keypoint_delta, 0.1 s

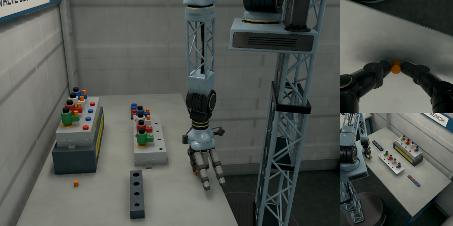R 112 659 1013, 1 100 -1, 37 -1 -93, 12, tips 0 -20 177, 30 125 157, 0 16 179, -30 125 157. Base. Camera 684, 0 39 92, 100 -1 0

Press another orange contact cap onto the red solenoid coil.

R499504499506499487497499510t500503499i500493506m500495498r500493506 B500500500
